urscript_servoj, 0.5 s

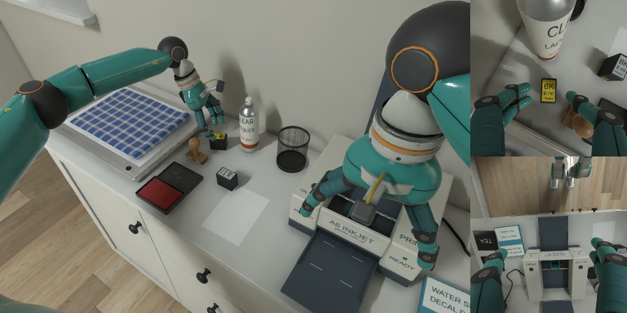R joints 117 70 -49 107 113 -115 -19, 439 -191 1073, 0 0 -100, 0 100 0, 126, tips 0 -75 146, 12 74 147, -12 74 147. L joints 104 61 -70 58 -74 76 -136, 682 264 873, 14 -31 -94, -91 -42 0, 53, tips 0 36 146, 12 -35 147, -12 -35 147. Torso joints 384. Camera 179 -197 1422, 56 44 -70, 58 -81 -5
servoj([2.0498, 1.2224, -0.8619, 1.8643, 1.9652, -2.0083, -0.3256]) # right
rq_move(0) # right
set_thumb([0.000, -0.075, 0.146]) # right
set_index([0.012, 0.074, 0.147]) # right
set_middle([-0.012, 0.074, 0.147]) # right
servoj([1.8085, 1.0727, -1.2158, 1.0158, -1.2996, 1.3344, -2.3806]) # left
rq_move(147) # left
set_thumb([0.000, 0.036, 0.146]) # left
set_index([0.012, -0.035, 0.147]) # left
set_middle([-0.012, -0.035, 0.147]) # left
set_torso([0.384])

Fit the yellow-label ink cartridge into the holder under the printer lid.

servoj([1.7687, 1.0505, -1.2186, 1.0064, -1.3106, 1.2902, -2.3917]) # left
rq_move(146) # left
